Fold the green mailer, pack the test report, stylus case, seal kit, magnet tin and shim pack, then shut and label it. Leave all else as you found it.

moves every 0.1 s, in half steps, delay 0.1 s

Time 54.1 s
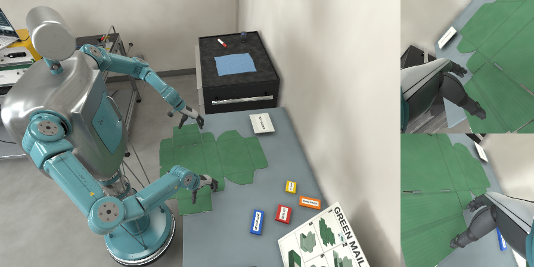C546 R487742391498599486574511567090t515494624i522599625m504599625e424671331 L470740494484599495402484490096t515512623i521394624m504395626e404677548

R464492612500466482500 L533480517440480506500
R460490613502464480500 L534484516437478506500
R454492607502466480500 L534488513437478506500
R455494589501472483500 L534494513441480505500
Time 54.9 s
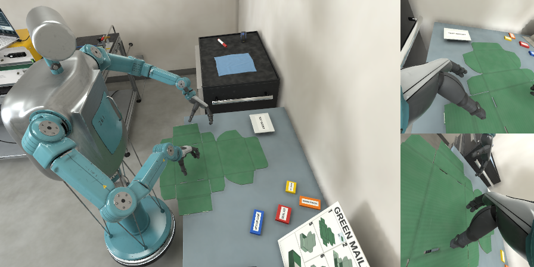C546 R472739429525596491544498590090t515494624i522599625m504599625e426680345 L485734498490561422408465484096t515512623i521394624m504394626e400677550

R468542490 L541520502454482505500
R478530493 L526514499470488502500
R492512496 L510504499
hold
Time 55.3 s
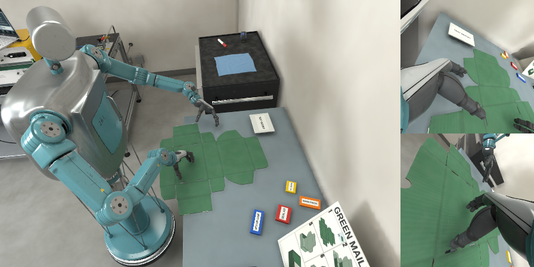C546 R466746428524597491543497590090t515494624i522599625m504599625e422684343 L493736498499534406411457485096t515512623i521394624m504394626e404685539

hold
R502508506500502500500 L507502505501502502500
R502516512500504500500 L513500510501504502500
R502518512 L511498507500504500500
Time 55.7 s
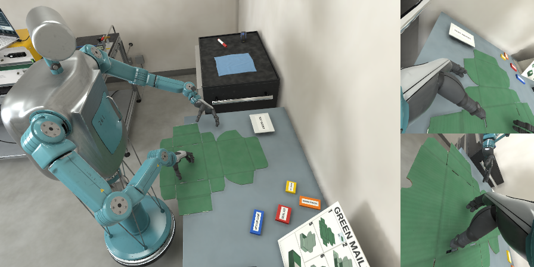C546 R466747428525597491544497590090t515494624i522599625m504599625e421685344 L494737498499534406411457485096t515512623i521394624m504394626e405685538

R501516504500502497500
R496508501501500486500 L500500500
R492506496504500473500
R492506494504500468500t501503501e454526486
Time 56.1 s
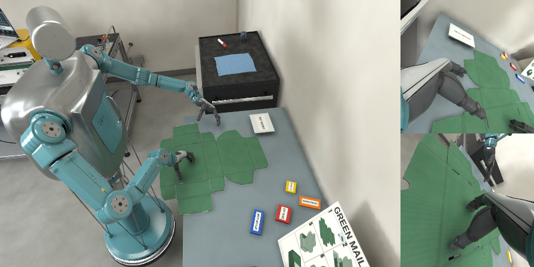C546 R466749430528596491545495589092t514492624i522599625m504599625e420687346 L495736499497534406411457487096t515512623i521394624m504394626e407685537

R492506494506500466500t502503501
R492508494507500468500t502503501i499500500
R493508495505500472500 L500500494
R496508495503500482500t503504501 L505500469
